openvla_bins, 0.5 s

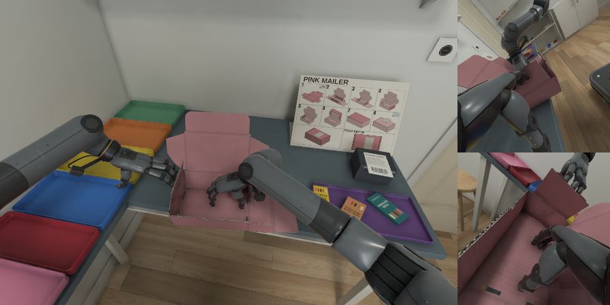R -6 169 726, -1 75 67, -98 -13 14, 79, tips 17 -2 124, 28 93 125, 6 95 124, -17 95 121. L -249 102 666, 11 75 65, -99 10 6, 96, tips 17 37 106, 32 -130 106, 6 -131 107, -20 -130 104. Base. Head 9 41. Camera 1403, 0 -75 -66

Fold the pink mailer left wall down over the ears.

128 128 128 128 128 128 172 128 129 127 128 128 128 128 128 128 128 128 128 131 127 131 129 136 128 255 128 128 128 128 128 128 128 128 128 128 128 128 128 128 128 128 128
